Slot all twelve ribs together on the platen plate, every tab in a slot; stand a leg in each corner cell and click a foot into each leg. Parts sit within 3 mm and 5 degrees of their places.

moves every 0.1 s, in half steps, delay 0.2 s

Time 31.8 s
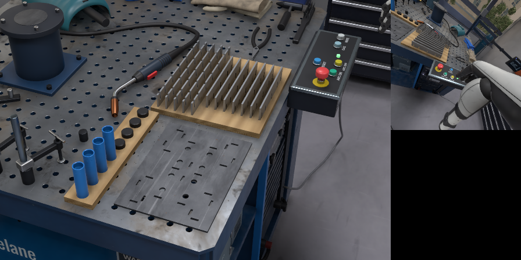C539 R652725639500600500422500563136t521485675i530648677m506649678r482650673l460647646e695635523

hold
B504502500
B514507500
B527513500
B538519500
B546524500
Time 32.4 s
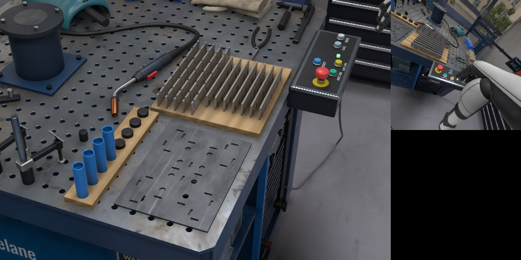C539 R646725640499600500422499563136t521484675i530648677m506649678r482650673l460647646e689635525

B552527500
R497500499 B553527500
B549525500
B542521499
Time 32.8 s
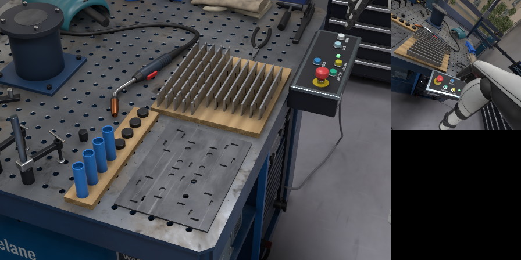C539 R621725645500600500422500563136t521484675i530648677m506649678r482650673l460647646e665635530

B532516499
B520510500
hold
hold
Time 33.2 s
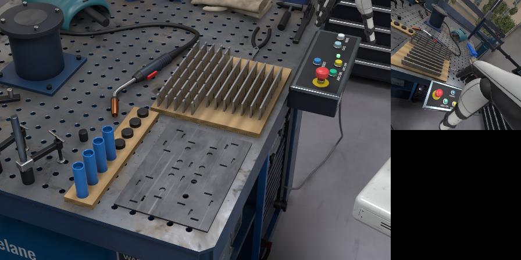C539 R605725648501600500422500563136t521484675i530648677m506649678r482650673l460647646e649635533

hold
hold
hold
hold
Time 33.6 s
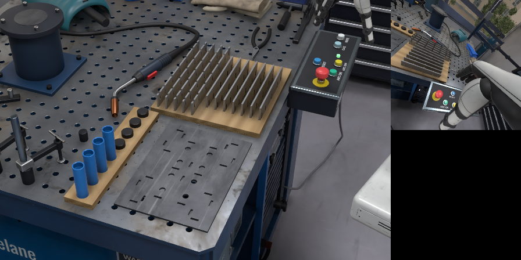C539 R606725648500600500422500563136t521484675i530648677m506649678r482650673l460647646e649635533

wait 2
Ri501500500r500495501
Ri502500500m501500500r500467498l502482507
Ri503500500m502500500r502419471l506440504
Rm503500500r503416436l510412472
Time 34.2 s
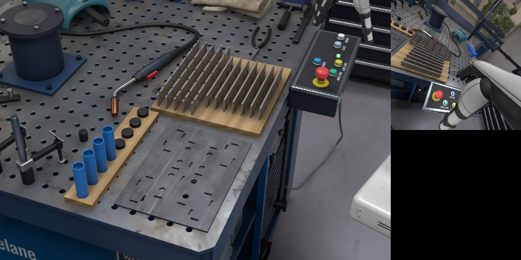C539 R606725648500600500422500563136t521485675i531648677m506649678r482640674l461644648e649635533

Rr503447427l508430436
Ri501500500r501486451l503468439
Rr501499482l501497468
Rr500501495l500502490
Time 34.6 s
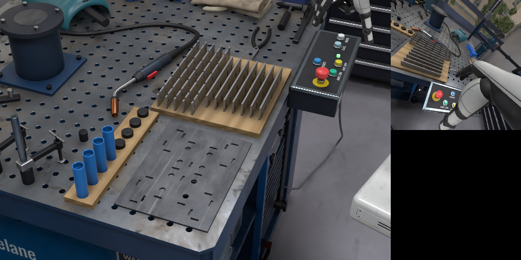C539 R606725648500600500422500563136t521484675i533648677m509649678r485557600l470553596e649635533

R496500500t500503501i500493501m500496500r501500497l501502495
R486504501t500509501i500488501m500491500r500500498
R469508504t500511501i500486500m500488500
R446512506t500511501i500489500m500488500
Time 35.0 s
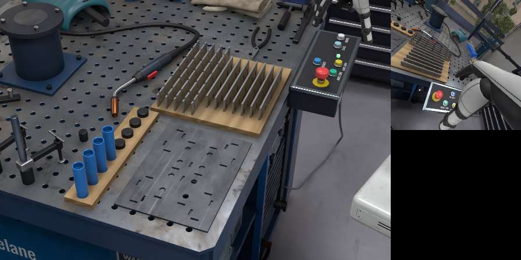C539 R605725648500600500422500563134t521488676i533641678m509645678r486557594l470556585e649635534

R426516508500498500500t500511500i500489500m500488500
R409522510500496500500t500512500i500487500m500488500
R399524512500494500500t500511500i500488500m500488500
R396524513503492501500t500511500i500488500m500488500
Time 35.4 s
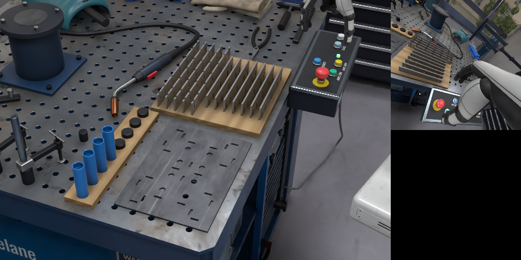C539 R589729650501600499421501561103t521503677i533625678m509629678r486557594l470556585e648635541

R395524511503490501500t500511500i500488500m500488500
R395524511501490502500t500510500i500488500m500488500
R395524511501490504500t500510500i500488500m500488500
R397524511501490504500t500510500i500488500m500488500
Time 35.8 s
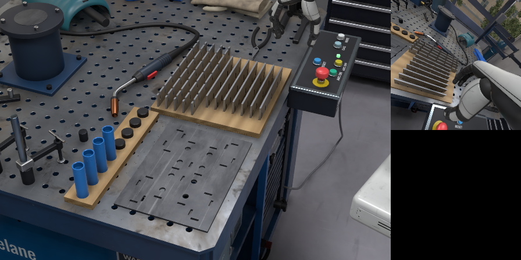C539 R567735653503600499417503556075t521516677i533610678m509614678r486557594l470556585e641636554

R397524511501490502500t500510500i500488500m500488500
R396524513501490502500t500510500i500488500m500488500
R396524513501492504500t500510500i500488500m500488500
R397522511501492504500t500511500i500488500m500488500
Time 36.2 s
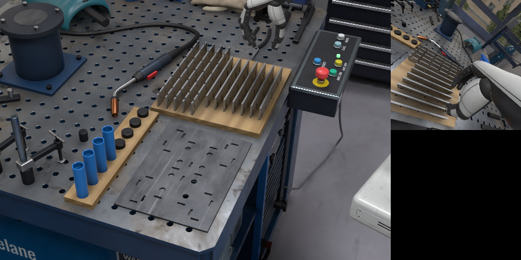C539 R544740656504600498413504549048t521528677i533595678m509599678r486557594l470556585e629641566

R397522511501490504500t500511500i500494500m500488500
R395524511501490504500t500512500i500495500m500495500
R397524512501490502500t500512500m500495500
R397524511501490502500t500504499i500496499m500497499
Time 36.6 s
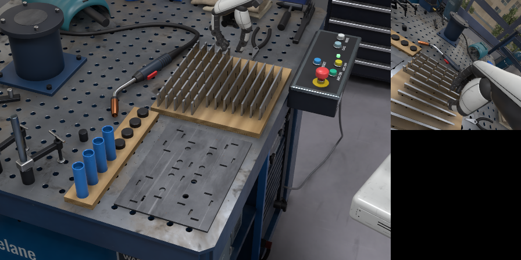C539 R521746658504600498410504543022t522541677i533584678m509585678r486557594l470556585e616650576

R397524512501492504500t500501500i500499500m500499500
R404522512501494504500t500503500m500499500
R416520510501496504500t501512497i499496498m500496498r500500498l500500498
R441520508t500501500i500501500m500499500r500500499l500499500
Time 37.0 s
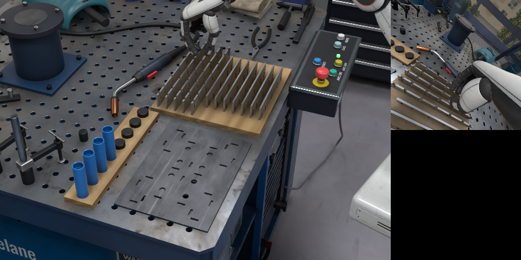C539 R499751661505600498407505537015t522547677i534582678m509583678r486557594l470556585e601664585

R465518505t499500500i500501500r500500501
R486514503l501500501
R498510501r500500501
R503508501
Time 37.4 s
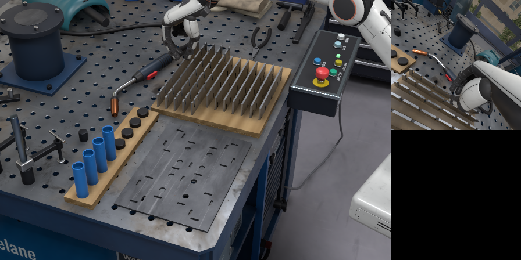C539 R489756662504600498407505536011t521550676i533582678m509582678r486557594l469555585e595672588

R503504501
hold
R502498499
hold
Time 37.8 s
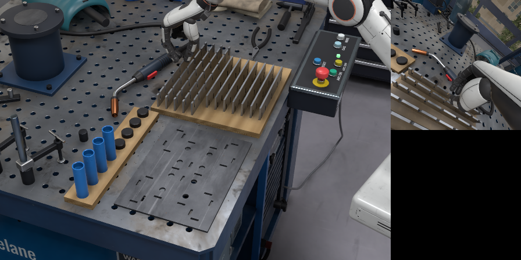C539 R489757662503600498407504536011t521550676i533582678m509582678r486557594l470556585e595672588

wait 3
R504496499
hold
R504496499
hold
hold
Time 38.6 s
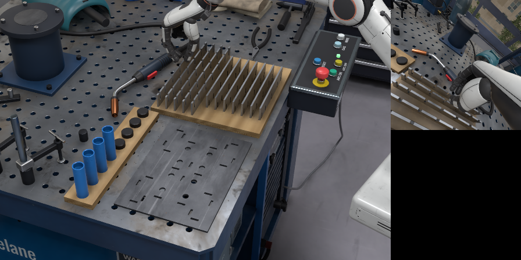C539 R490757662503600498407504536011t521550676i533582678m509582678r486557594l470556585e595672588

R496512501
R491528504
R492538501
R497536499
R500526500
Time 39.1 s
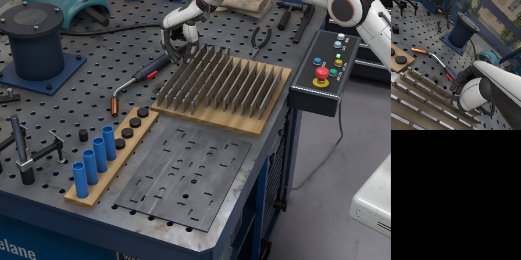C539 R488761663504600498407504536011t521550676i533582678m509582678r486557594l470556585e594675589

R502516499
R502508499
hold
hold
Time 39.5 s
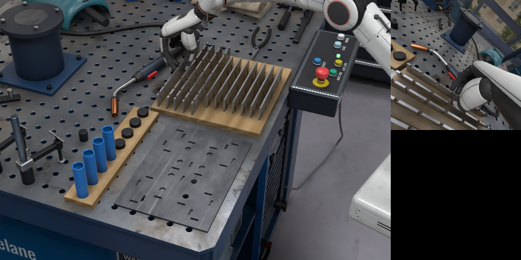C539 R488766663503600498407504536010t521551676i533582678m509582678r486557594l470556585e593676589

Rt500502500i500498500m500497500
Rt500504500i500496500m500495500
R502498499500502500500i500495500
Rt500504500i500495500m500495500
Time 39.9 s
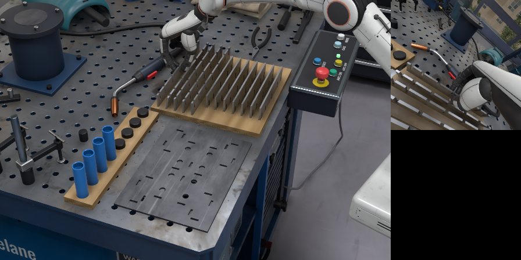C539 R488767663503600498407504536006t521552676i533580678m509580678r486557594l470556585e593676589

Rt500499500i500495500m501500500
Rt501504499i500498499m500498499
Rt502516494i498494497m500494496r500501497l500500497
R504498499t503527490i497490495m499489494r500500496l501500496
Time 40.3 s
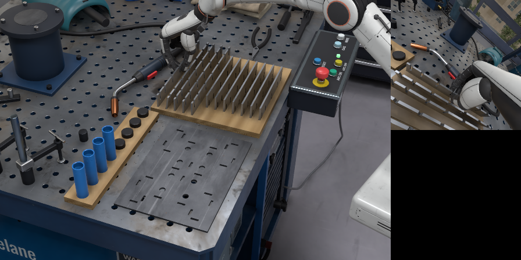C539 R487766663503600498407504537003t521553677i534576678m509577678r486557594l470556585e593676589

Rt503528489i497488495m499487494r500500496
R502494499t503526490r500500496l501501496
R502492499i498487495r500500496
R502486499r500501496l501501497
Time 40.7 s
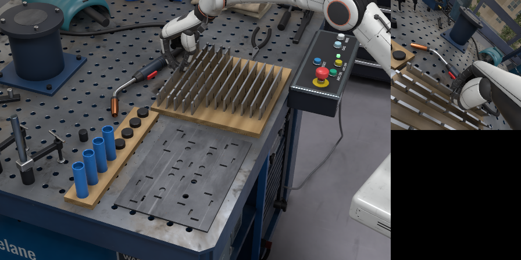C539 R488767663503600498407504537000t521556676i533577678m509577678r486557589l470556580e593676589

R502478499501500502500r500501496l500501497
R502466499502500506500
R504458499504500509500r500501496l500501497
R504454499504500511500
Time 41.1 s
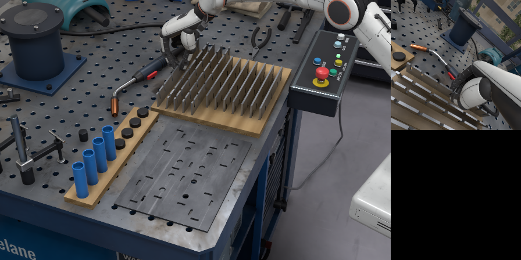C539 R487764663502600499407502537000t521556676i534576678m509576678r486558585l470557576e594674589

R504462499504500509500r499501497l500501497
R504474500502500506500
R504486500501500504500r499502498l500501498
hold
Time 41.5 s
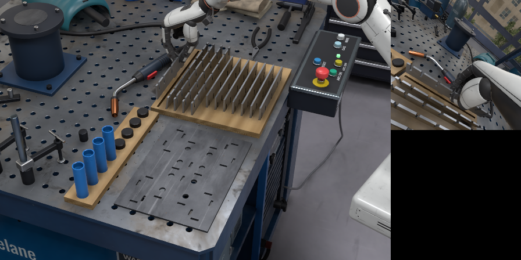C539 R488757663495600502407495537000t521556676i534576678m509576678r486558581l469559573e597669586

hold
R501474497r500502499
R502452495
R502430484
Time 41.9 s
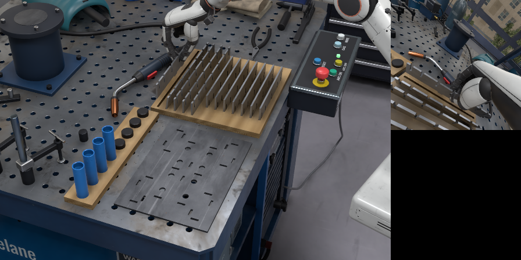C539 R488756663495600502407494537000t521556676i534576678m509576678r486560580l469559572e598668586

R504426466
R507440435
R507464409
R508482396
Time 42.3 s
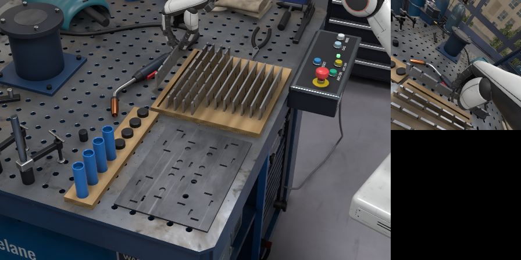C539 R488742655494600502407494537000t521556676i534576678m509576678r486561580l469559572e602660580

R508492394
R510494395497498497500
R510496395
R508494394
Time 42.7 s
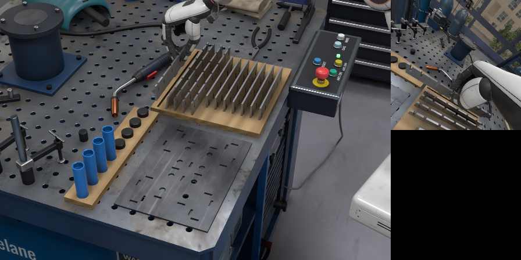C539 R490741633494600502407494537000t521556676i534576678m509576678r486561580l469559572e608650567

R508494396
R508494394497500497500
R508494396
R508494396
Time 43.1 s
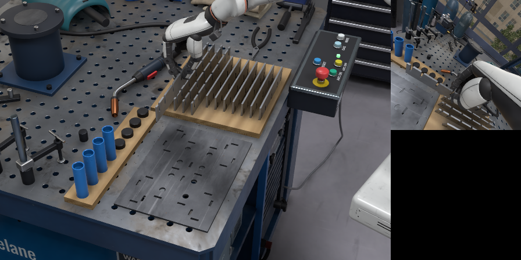C539 R491741609495600502407495537000t521556676i534576678m509576678r486561580l469559572e614644557

R510494395
R510496395497500499500
R508496396
R508496396
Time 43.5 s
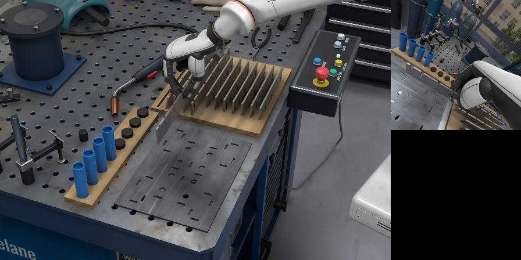C539 R493741586495600501407495537000t521556676i534576678m509576678r486561580l469559572e620640548

R509502398497500497500
R508524406
R508548422
R507568452
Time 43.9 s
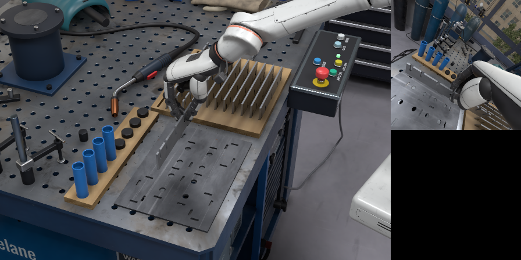C539 R494743564496600500407496538000t521556676i534576678m509576678r486561580l469559572e622639543

R505572479
R504558494
R504540500
R503520503
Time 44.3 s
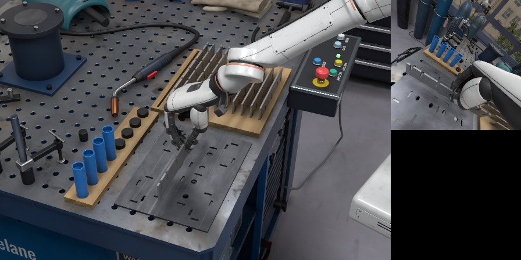C539 R495759557497600500407497538000t521556676i534576678m509576678r486561580l469559572e616641542

R504510500
R504502500
R504500500
R503498501
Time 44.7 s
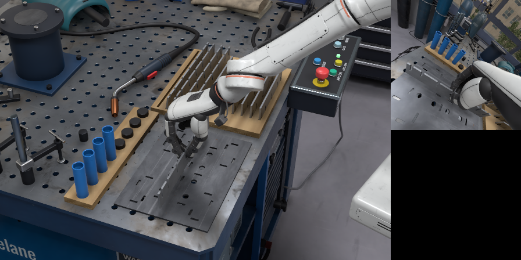C539 R495763557497600499407497537000t521556676i534576678m509576678r486561580l469559572e614641542

hold
hold
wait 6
R504494500501500502500
R508496499500500504500
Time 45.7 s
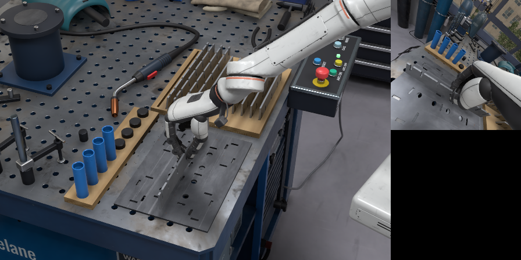C539 R495763558497600500407497537000t521556676i534576678m509576678r486561580l469559572e614642542

R507496497500500504500
R506496498
R506502498501500502500
R506510500
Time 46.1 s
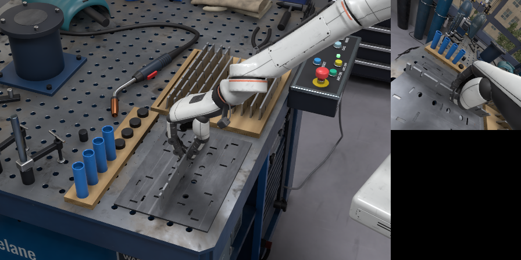C539 R495764557494600500407495537000t521556676i534576678m509576678r486561580l469559572e615641542

R504510500
R503504501
R503502501
R503502501
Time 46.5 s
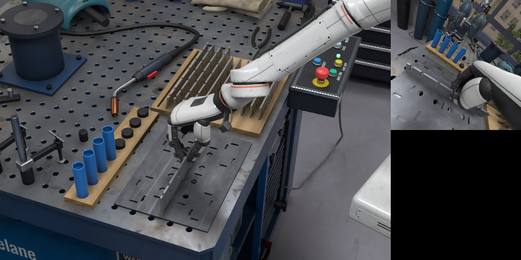C539 R496766557494600500407494537000t521556676i534576678m509576678r486561580l469559572e614642542

R503502501
R502500499
R504498499
hold
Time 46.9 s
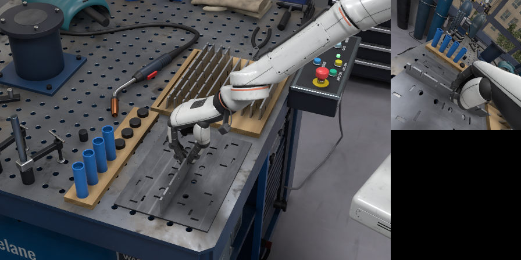C539 R495768557494600500407495537000t521556676i534576678m509576678r486561580l469559572e613642542

hold
hold
R503500501t501513496i498493498m499493497
Rt500499500i500499500m500499500
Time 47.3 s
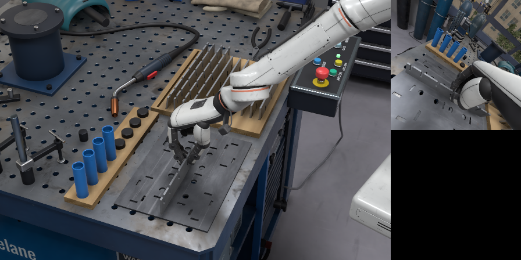C539 R495768557494600500407494537000t521556676i534576678m509576678r486561580l469559572e613642542

Ri500501500m500501500
Rt500499500i500502500m500502500
Rt500499500i500503500m500503500
Rt500498500i500503500m500503500
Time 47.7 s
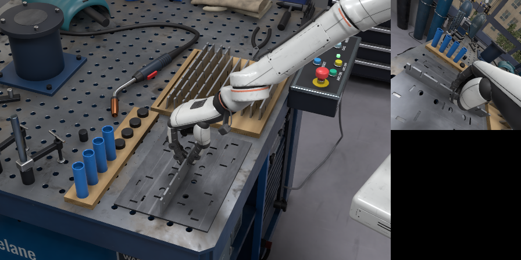C539 R495768557494600500407494537003t521553676i534578678m509578678r486561580l469559572e613642542

hold
Ri500502500m500502500r500499502l500499502
Rr500500505l501496504
Rm500501500r500499506l501497507
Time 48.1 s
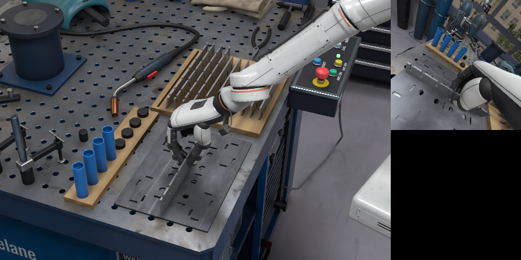C539 R496768557494600500407494537008t521552676i534581678m509581678r486561580l469559572e613642542

R502492499t500499500i499501500r500495507l501499505
R502482499r500496506l501500503
R503468501r500498506l500501504
R503456501r500501505l500501504
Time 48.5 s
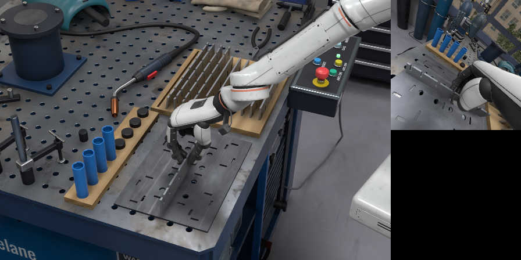C539 R495767557494600500407494537009t521551676i534582678m509582678r486557588l469556579e614642542

R502448516r500500503l500500504
R502446544r500500502
R503458572499500498500
R501476594l501499501
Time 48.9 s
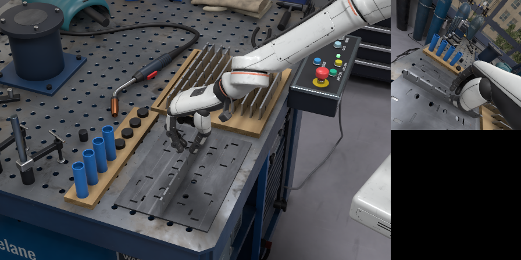C539 R495756562494600500407494537010t521551676i533582678m509582678r486557593l469556583e619640543

R501492605499500496500
R502498609
R501498607501500497500
R502498609501500497500
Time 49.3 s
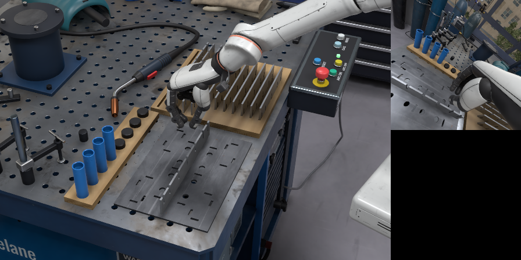C539 R495754583496600499407497537010t521551676i533582678m509582678r486557594l470555584e617641549

R501496607501500497500
R502496609501500497500
R503498606
R501498607502500499500
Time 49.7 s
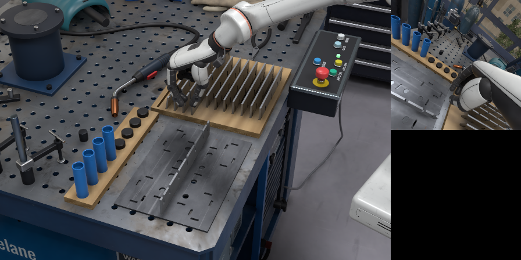C539 R495753607499600499407500537010t521551676i533582678m509582678r486557594l470555584e611645558

R501498605501500497500
R501498607
R503498606501500497500
R501498607
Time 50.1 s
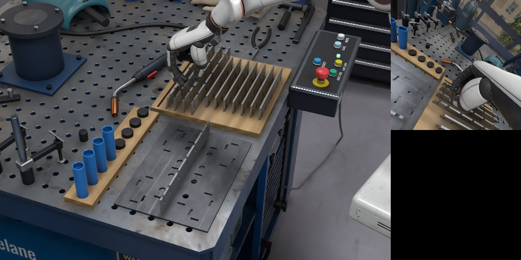C539 R495754630501600498407502537010t521551676i533582678m509582678r486557594l470555584e606652569

R502498603
R501498596500500500500
R502502577
R501508551
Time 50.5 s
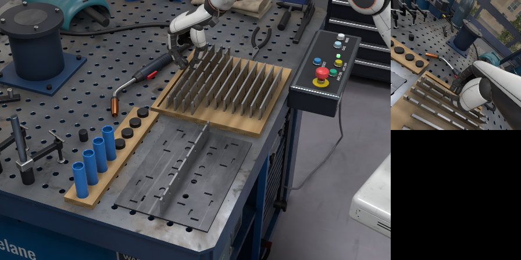C539 R494753652503600498407504536010t521551676i533582678m509582678r486557594l470555584e601662581

R502510527503502501500
R502510510
R501510502
R502508499
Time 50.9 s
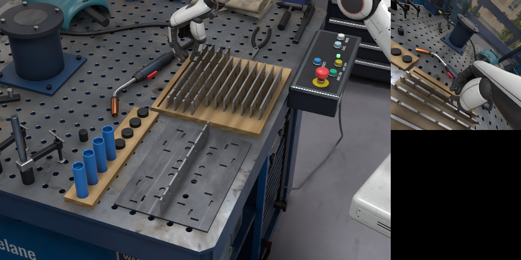C539 R494756660503600498407504537010t521551676i533582678m509582678r486557594l470555584e599667586

R502504499
hold
hold
R504514499
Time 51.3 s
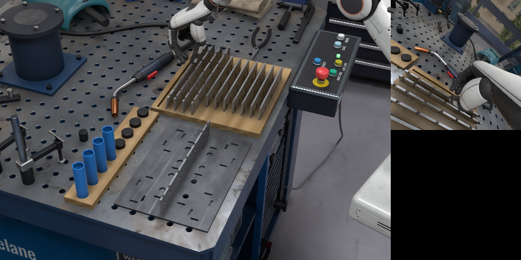C539 R494757660503600498407504537010t521551676i533582678m509582678r486557594l470555584e599667586

R504530499
R502540499
R498534501
R497526499
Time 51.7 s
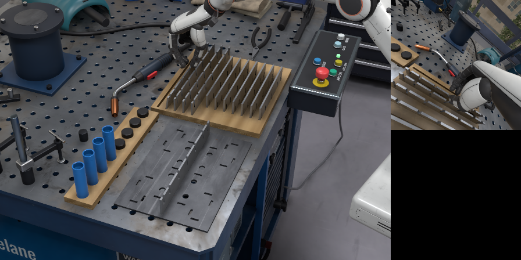C539 R494763660503600498407504537010t521551676i533582678m509582678r486557594l470555584e598668587

R500516500
R502506499
hold
Rt500499501
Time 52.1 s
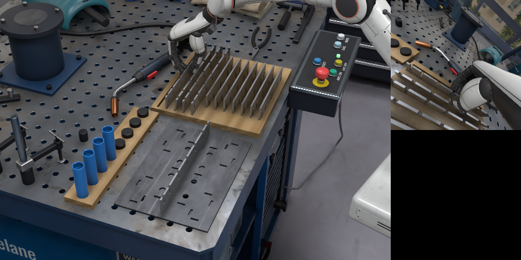C539 R494767661503600498407504537009t521552676i533582678m509582678r486557594l470555584e597670587

R502498499t500501501i500497500m500497500
Rt500503501i500495500m500494500
Rt500505500i500495500
Rt500506500i500495500m500494500
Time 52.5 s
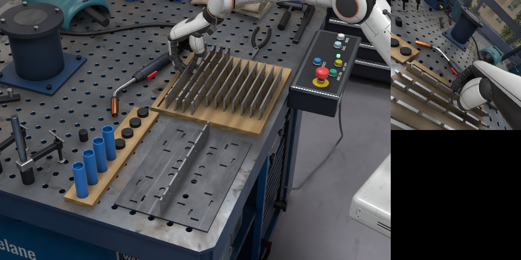C539 R494767660503600498407504537006t521552677i533580678m509579678r486557594l470555584e597670587

Rt501506498i500498499m500497498
Rt502516494i499493497m499492496r500501497l500501497
Rt503526489i497489495m498488493r500500496l501500496
Rt503529488i497487495m498486493r500500496l501501496
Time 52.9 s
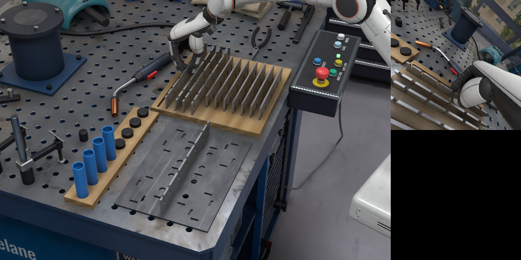C539 R494767660503600498407504537001t521555677i534577678m509577678r486557593l470556584e597670587

Rr500500496l501501496
R502494499i497487495r500500496
R502492499r500500496l500501497
R502486499r500501496l500501497
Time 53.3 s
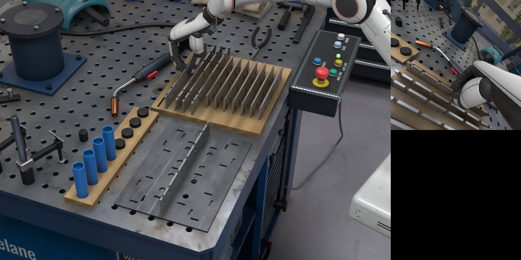C539 R494767660503600498407504537000t521556676i533576678m508577678r486557588l470557578e597670587

R500478500501500502500
R502466499502500506500r500501496l500501497
R504460499504500509500
R506456498504500511500r499501497l500501497
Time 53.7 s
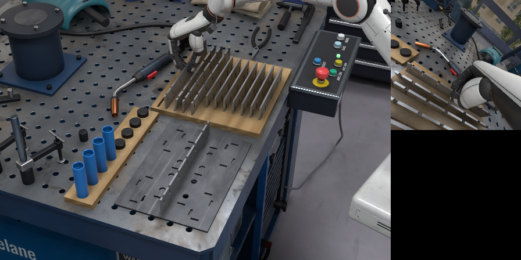C539 R494764660502600499407502537000t521556676i533577678m508577678r486558584l470558575e598668587

R506462498504500509500
R504474500503500507500r499502498
R502486499
R502490499
